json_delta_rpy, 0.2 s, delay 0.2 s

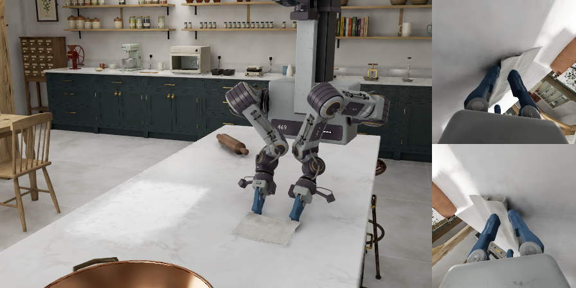R 334 -67 946, 66 10 -74, -75 -1 -67, 15. L 333 63 947, 67 -9 -74, 74 1 67, 15. Base. Camera 1648 523 1524, -84 -48 -24, -49 87 0

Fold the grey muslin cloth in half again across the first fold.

{}
